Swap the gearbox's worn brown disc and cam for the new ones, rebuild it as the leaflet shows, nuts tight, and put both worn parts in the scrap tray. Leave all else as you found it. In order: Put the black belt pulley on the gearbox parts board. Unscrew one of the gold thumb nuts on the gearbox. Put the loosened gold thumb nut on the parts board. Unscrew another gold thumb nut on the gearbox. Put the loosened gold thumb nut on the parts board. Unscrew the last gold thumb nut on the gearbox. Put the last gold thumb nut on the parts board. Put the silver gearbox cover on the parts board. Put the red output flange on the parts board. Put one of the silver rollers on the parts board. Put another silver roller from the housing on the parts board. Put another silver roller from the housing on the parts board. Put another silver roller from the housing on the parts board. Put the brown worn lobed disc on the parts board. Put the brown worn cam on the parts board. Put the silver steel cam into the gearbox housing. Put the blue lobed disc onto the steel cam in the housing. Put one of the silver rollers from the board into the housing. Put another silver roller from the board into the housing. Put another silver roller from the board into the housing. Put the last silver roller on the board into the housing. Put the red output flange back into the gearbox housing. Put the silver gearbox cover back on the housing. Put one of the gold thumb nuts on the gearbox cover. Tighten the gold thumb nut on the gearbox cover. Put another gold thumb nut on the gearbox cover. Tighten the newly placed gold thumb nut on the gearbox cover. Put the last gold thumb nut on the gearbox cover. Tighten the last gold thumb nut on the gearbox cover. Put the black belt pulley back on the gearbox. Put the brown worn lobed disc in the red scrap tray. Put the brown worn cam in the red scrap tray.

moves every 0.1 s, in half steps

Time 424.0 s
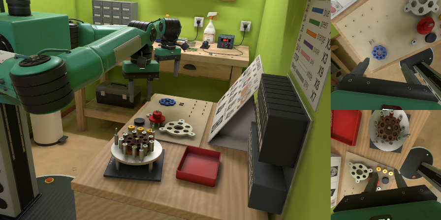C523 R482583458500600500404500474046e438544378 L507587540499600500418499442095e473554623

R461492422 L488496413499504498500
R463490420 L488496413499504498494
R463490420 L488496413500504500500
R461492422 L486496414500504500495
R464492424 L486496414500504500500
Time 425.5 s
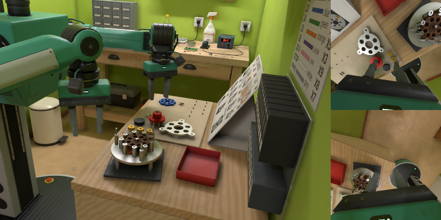C523 R455581395500600500404500474046e379549345 L499585471499600500413499451048e492552561

R466496425 L487496418499504498494
R470496434 L487498418499504498500
R473498446 L489498417497504499495
R480498460 L492498418498504501500
R487496475 L492498418500504500493
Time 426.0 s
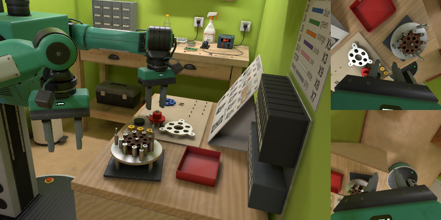C523 R447581378500600500404500474046e364549344 L496585449499600500411499454037e488551539

R492496490 L489502417499504498500
L489508423499504498496
R499498503 L492526450
L494542477497502499500
L499542496
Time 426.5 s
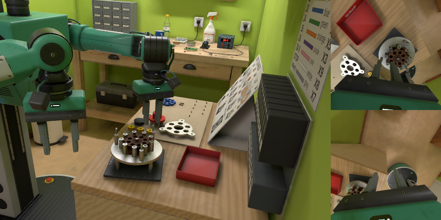C523 R447581376500600500404500474046e363549344 L494591432499600501410500457026e483552523

L499528503
L499512503
L497502503500500500503
hold
L499498503500500500496
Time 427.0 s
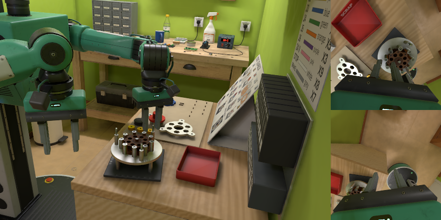C523 R447580376500600500404500474046e363549344 L494595432499600500410500457029e483554524

hold
hold
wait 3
R500498506 L500498506
hold
hold
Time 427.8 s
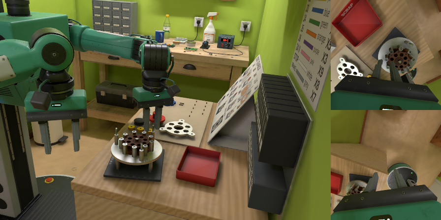C523 R447581377500600500404500474046e364549344 L494595433500600500410500457023e483554524

hold
hold
L497498503
hold
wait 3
L499502503
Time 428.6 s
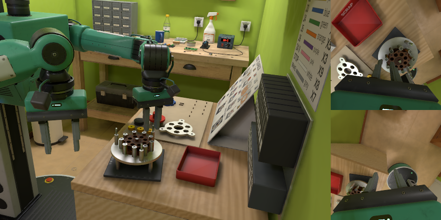C523 R447581377500600500404500474046e364549344 L494595433499600500410500457023e483554524

L498506501
L498510501
L498510501
L498510501
L496510499
